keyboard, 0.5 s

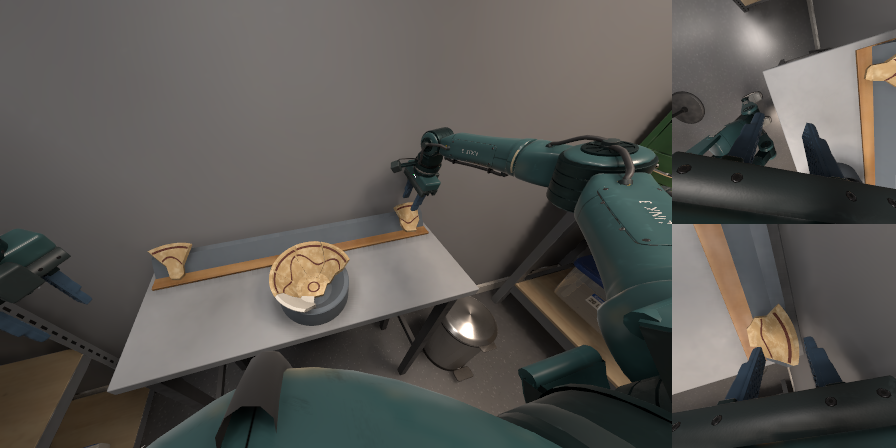R 239 425 583, -5 98 17, -25 -18 95, 47. L -406 318 155, 1 100 0, 25 -1 97, 47. Base. Head -15 42. Camera 530, 0 67 74, 100 0 0

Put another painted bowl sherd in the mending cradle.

R> f8 w2
